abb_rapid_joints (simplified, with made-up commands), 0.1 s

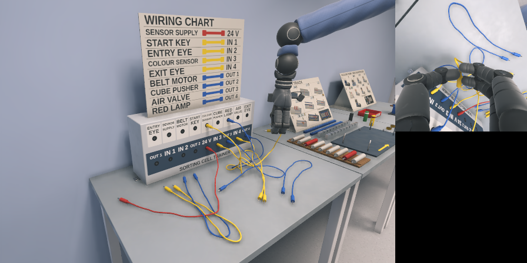R joints 86 76 -109 110 -66 -9 -1, 587 -555 154, 3 3 -100, -55 84 1, 0, tips 0 -14 158, 15 5 160, -15 11 160. Torso joints 848. Base. Camera 294 329 493, 58 -74 -36, -79 -61 -1
MoveAbsJ [85.9,75.7,-109.5,109.7,-66.0,-8.7,-1.1], v10, fine, tool0;
g_MoveTo 0.0;
Set_thumb [0.0,-13.6,158.4];
Set_index [15.2,5.0,159.9];
Set_middle [-15.2,11.4,160.2];
Set_torso [847.8];
Set_base [0.0,0.0,0.0];

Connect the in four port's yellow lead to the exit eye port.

MoveAbsJ [87.1,74.2,-108.5,106.1,-67.6,-7.5,12.3], v300, fine, tool0;
Set_thumb [0.0,-11.0,156.8];
Set_index [15.2,2.8,158.5];
Set_middle [-15.2,8.3,158.4];
Set_torso [846.2];
